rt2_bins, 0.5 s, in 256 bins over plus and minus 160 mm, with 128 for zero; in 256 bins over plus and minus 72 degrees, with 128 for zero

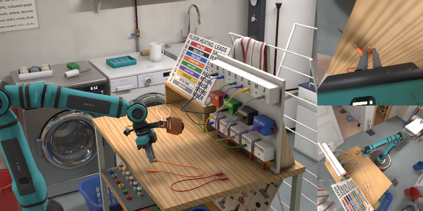R 477 -235 43, 16 -20 -97, 77 64 0, 13. Camera -379 -1627 932, 50 78 -37, 83 -56 -4

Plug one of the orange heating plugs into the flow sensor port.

0 138 187 127 128 128 115 255
